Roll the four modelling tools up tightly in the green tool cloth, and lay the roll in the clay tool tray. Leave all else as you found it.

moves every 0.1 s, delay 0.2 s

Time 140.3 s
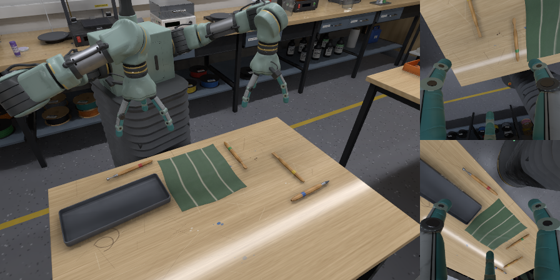C537 R449604415500600500575500566142t500418647i571541647m429541647e386567391 L540603453500600500425500434142t500582647i571459647m429459647e544556523

R499499501 L499499501
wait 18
R498500501500496500500 L497500500500501500500
R496502500500492500500 L495502498
R494504500500489500500 L493504495500502500500
R494505500500487500500 L492505494500502500500
R493506500500485500500 L491506494500503500500
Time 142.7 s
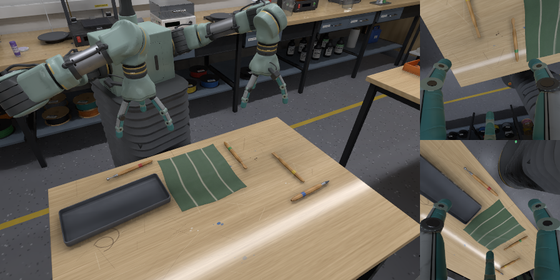C537 R448605415500600500570500572142t500418647i571541647m429541647e385567391 L538604452500600500424500435142t500582647i571459647m429459647e543556522

R492506499500484500500 L490507493500503500500
R492507500500483500500 L489508492500503500500
R491507500500482500500 L489508492499503500500
R491508500500481500500 L489508492499503500500
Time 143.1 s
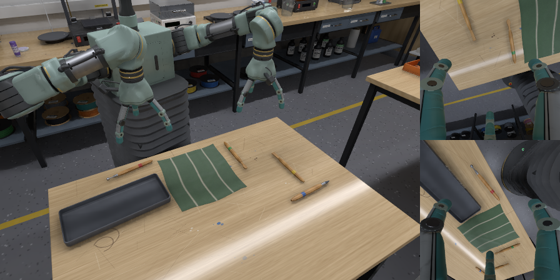C537 R445608414500600500554500584142t500418647i571541647m429541647e382568391 L535607449500600501422500438142t500582647i571459647m429459647e543558519

R491508500500480500500 L489508492500504500500
R491508500500480500500 L488508491500504500500
R490508499500479500500 L488509491500504500500
R489509499500479500500 L488509491500503500500
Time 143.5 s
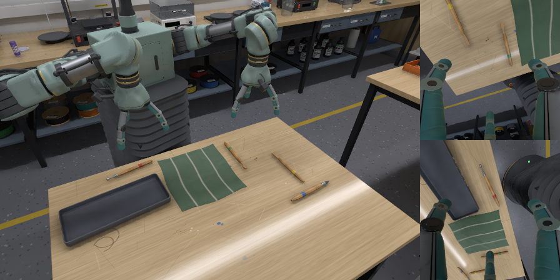C537 R442611414500600500530500595142t500418647i571541647m429541647e378569390 L531611446500600500419500442142t500582647i571459647m429459647e542559515

R490509499500479500500 L487510491500504500500
R490509500500479500500 L488509491499504500500
R490508500500479500500 L488509491499504500500
R490508500500479500500 L489509491500504500500
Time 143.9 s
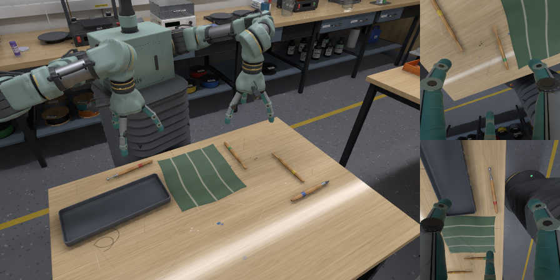C537 R438615413500600500503500600142t500418647i571541647m429541647e374571390 L527615442500600500416500446142t500582647i571459647m429459647e541562511

R491508500500480500500 L489509491500504500500
R491508499500480499500 L489508492500503500500
R491508500500481500500 L489507492500503500500
R492507500500482500500 L490507493500503500500
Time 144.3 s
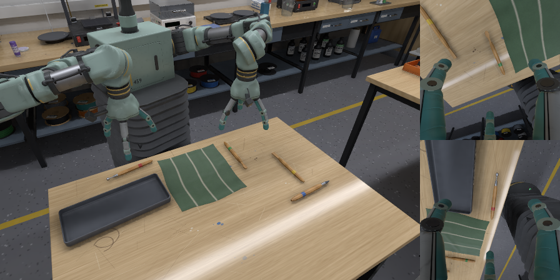C537 R435619412500600500476500597142t500418647i571541647m429541647e369572391 L522619438500600500413500450142t500582647i571459647m429459647e539564506

R493506500500483500500 L490507494499503500500
R493505500500485500500 L492507495499503500500
R494505500499486500500 L492506495
R494504500499487500500 L493505495500502500500
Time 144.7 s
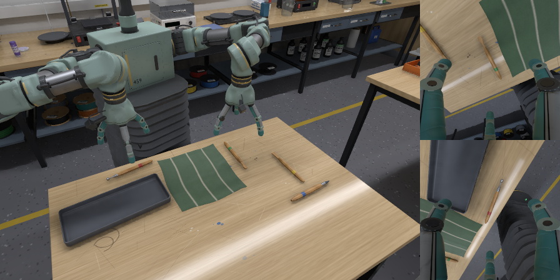C537 R432622412500600500455499589142t500418647i571541647m429541647e366573391 L519622435500600500411500453142t500582647i571459647m429459647e537566503

R495504500500489500500 L494504496500502500500
hold
R499500502500497500500
hold
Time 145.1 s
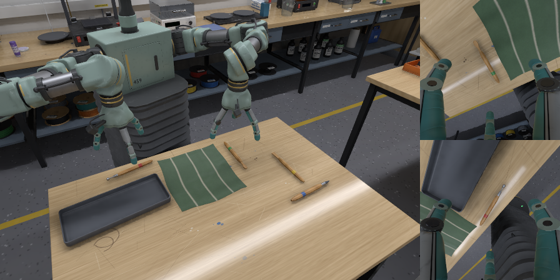C537 R430624411500600500443500582142t500418647i571541647m429541647e363574391 L517624433500600500410500456142t500582647i571459647m429459647e536567501

R500498502
hold
L499499501
hold
R500498502 L499498502
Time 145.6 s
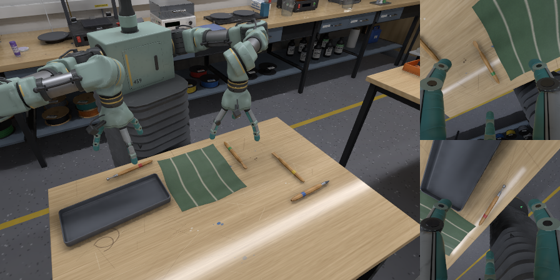C537 R430623411500600500442500582142t500418647i571541647m429541647e363574391 L517624433500600500410500456142t500582647i571459647m429459647e536567501

hold
hold
R500498502 L499498502
R500498502
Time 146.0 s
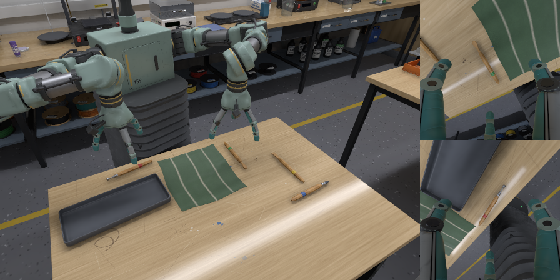C537 R430623412500600500442500582142t500418647i571541647m429541647e363574391 L516623433500600500410500456142t500582647i571459647m429459647e536567501

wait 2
R500502502t500508500i493496500m507496500 L501502502t500492500i493504500m507504500
R500506503t500512500i490494500m510494500 L501506502t500488500i489506500m511506500
R501510504t500511500i490495500m510495500 L502510503t500489500i490506500m510506500
R501511504t500508499i491495499m509495499 L502511503t500491500i491505500m509505500
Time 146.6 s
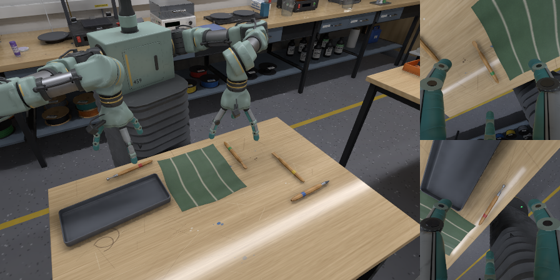C537 R430624412500600500442500582138t500423647i567538647m433538647e363574391 L516624433500600500410500456139t500577647i567461647m433461647e536567501

R501512504t500506500i491495500m509495500 L502512503t500494500i490506500m510506500
R501513505t500505500i491494500m509494500 L501514503t500495500i490506500m510506500
R501514505t500506500i490494500m510494500 L501515502t500495500i491505500m509505500
R501515505t500507500i490494500m510494500 L501515502t500493500i490506500m510506500
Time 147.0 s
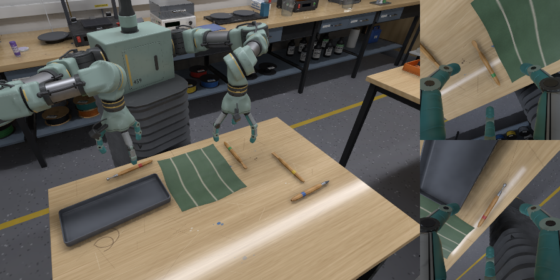C537 R430629413500600500442500582112t500434647i555532647m445532647e364577391 L517628433500600500410500456111t500566647i554469647m446469647e538570501

R501515504t500508500i490494500m510494500 L502515503t500492500i490506500m510506500
R501515505t500508500i490494498m510494498 L502515503t500492500i490506499m510506499
R501514505t500508500i490494494m510494494 L502513503500501500500t500492500i490506494m510506494
R501513505t500508500i490494491m510494491 L501512503t500491500i490506490m510506490
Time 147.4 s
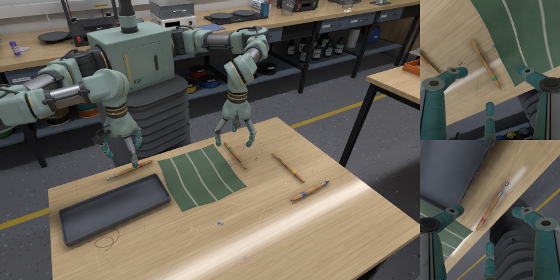C537 R430635414500600500442500582088t500443647i543525647m457525647e365581390 L517635434500600500410500456088t500557647i543475647m457475647e538574501

R501511504t500509500i489494488m511494488 L501511503t500492499i489506487m511506487
R500509503t500511495i490495491m510495491 L501509502t500489495i490505491m510505491
R500505502t500512491i496498495m504498495 Lt500488491i496502495m504502495
Rt500511488i497498498m503498498 L500501501t500488489i497502499m503502499
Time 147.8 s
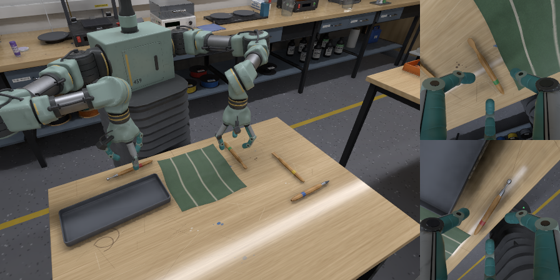C537 R431640415500600500442500582060t500453647i529516636m471516636e365584390 L518640434500600501410500456059t500547646i529483635m471483635e539577502

Rt500512490 Lt500488491
R500498502t500509497i494496497m506496497 Lt500491497i494504497m506504497
Rt500497503i499500500m501500500 Lt500503503i499501500m501501500
Rt500498500 Lt500502499
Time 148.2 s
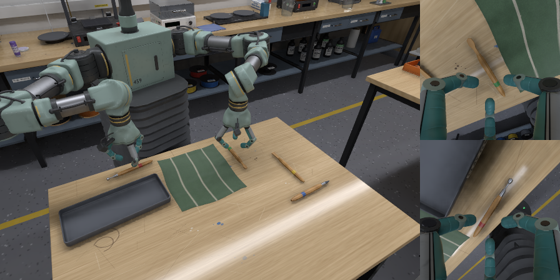C537 R431641415500600500442500582043t500469634i525514632m475514632e365584390 L518641434500600500410500456042t500531634i525486633m475486633e539577502

Rt500500497 Lt500500497
Rt500504497 L500499502t500496496
Rt500502499i497498499m503498499 Lt500499499i497501499m502501499
Rt500506498i490494495m510494495 Lt500495498i490505495m510505495
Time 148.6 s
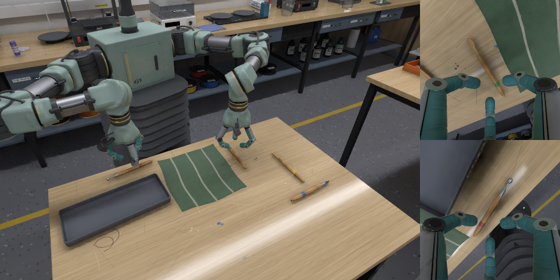C537 R431641415500600500442500582042t500469633i524514632m476514632e365584390 L518641434500600500410500456041t500531634i524487633m476487633e539577501

Rt500503499i499499500m501499500 Lt500499500i501499500m499499500
Rt500501500i503502502m497502502 Lt500499500
L500498502
hold
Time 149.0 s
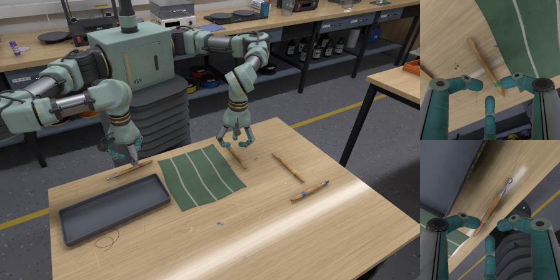C537 R431641415500600500442500582031t500474632i519511631m481511631e365584390 L518641434500600500410500456033t500527632i520488631m480488631e539577502

R500500501i502501500m498501500 L500499502
R500502501 L500502501
R500504501 L500505501
R500506501 L500507502
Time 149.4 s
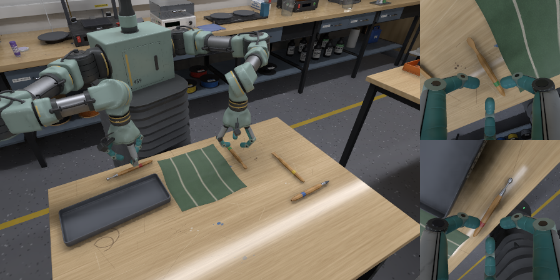C537 R431641415500600500442500582039t500472633i524514633m476514633e365584390 L518641434500600500410500456040t500528633i524486632m476486632e539578502

R500507501 L500508502e501512500
R500508501 L501508502e501512500
R500508501 L501508501e500510499
R500509501 L501509501
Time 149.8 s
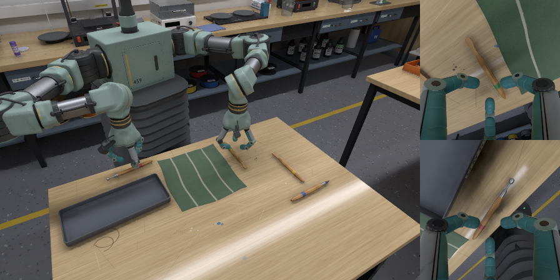C537 R431644415500600500442500582040t500472633i524514633m476514633e365586390 L518644434500600500410500456040t500528633i524486632m476486632e540581502

R500509502 L500509501
R500508502 L500509502
R500508501 L500509502
R500508501 L500509502
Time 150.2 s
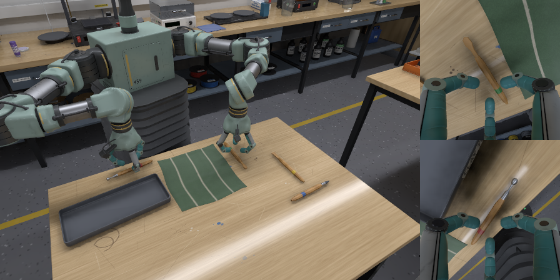C537 R431648415500600500442500582040t500472633i524514633m476514633e365588390 L519648434500600501410500456040t500528633i524486632m476486632e540583501

R500507501 L500507502
R500505501 L500505501
R500503501 L500503501
hold
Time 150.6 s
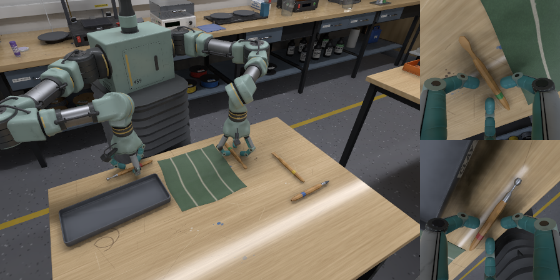C537 R431651415500600500442500582040t500472633i524514633m476514633e365590390 L519651435500600501410500456040t500528633i524486632m476486632e540585502

L500500502
hold
hold
hold
R500499502 L500499501
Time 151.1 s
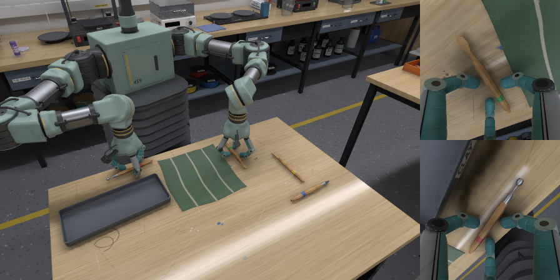C537 R431652415500600500442500582040t500472633i524514633m476514633e365590390 L519652435500600500410500456040t500528633i524486632m476486632e540586502

R500500501 L500500501
hold
R500499501
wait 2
Rt500506500i496497500m504497500 Lt500494500i496503500m504503500
hold
Ri496497500m504497500
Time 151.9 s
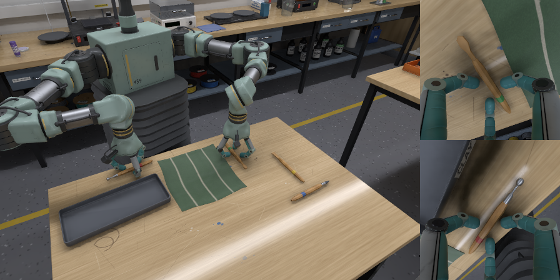C537 R431652415500600500442500582038t500474633i524514633m476514633e365590390 L519652435500600500410500456038t500527633i524486632m476486632e540586502

Rt500503500i496498500m504498500 Lt500497500i496502500m504502500
Rt500502500i496498500m504498500 Lt500498500i496502500m504502500
Rt500502500i496498500m504498500 Lt500498500i496502500m504502500
Rt500503500i496498500m504498500 Lt500497500i496502500m504502500
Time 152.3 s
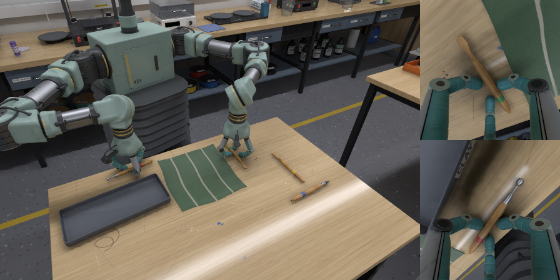C537 R431652415500600500442500582027t500479633i519511633m481511633e365590390 L519652435500600500410500456027t500521633i519489632m481489632e540586502

Rt500504500i496498500m504498500 Lt500497500i496502500m504502500
R500497501t500504500i496498500m504498500 L500498501t500496500i496502500m504502500
R500494502t500499500i496497500m504497500 L500494501t500496500i496502500m504503500
R500490502i496497500m499500500 L500491502t500501500i500501500m504503500
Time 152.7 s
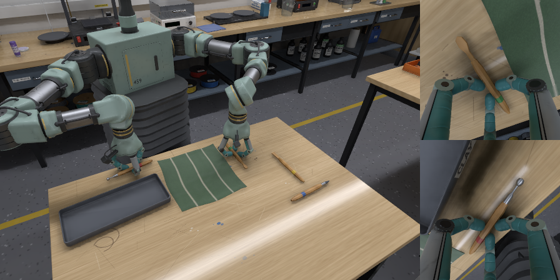C537 R431652415500600500442500582018t500482633i514509633m486509633e365590390 L519652435500600500410500456018t500518633i514491633m486491633e540586502

R500488502t500502499i499499499m501499499 L500488502t500500499i499501499m501501499
R500487501t500506497i498498497m503498497 L500488502t500497497i497503497m503502497
R500488501m505497497 L500487501t500495497i496503497
R500488501i498498498 L500488501500498500500m502502498
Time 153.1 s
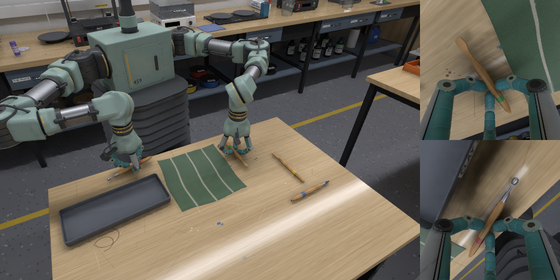C537 R431649415500600500442500582015t500482633i512507632m487508632e365588390 L519649435500600500410500456015t500518633i513492632m488493632e540584502

R500486501500501500500m502497499 L500490501500495500500i498502499
R501483502 L500493501500491500500m501503499
R501481502500501500500i499497499m500497500 L500493501500489500500
R503480502500501500500 L500493502500487500500i499503499
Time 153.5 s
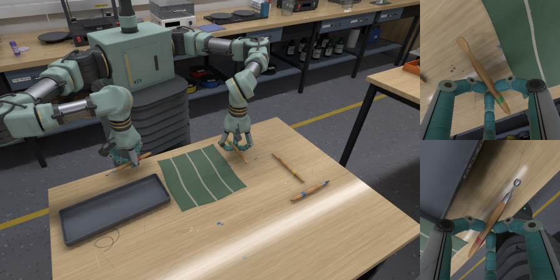C537 R431644415500600500443500582013t500483632i511508631m490508631e365586390 L519646435500600501413500451013t500517632i511492631m489492631e540582502

R508480502500502500500 L500492502499485500500
R515483503 L500492501499484500500
R522489503500502500500 L500491501500483500500
R526494504 L500490501500482500500
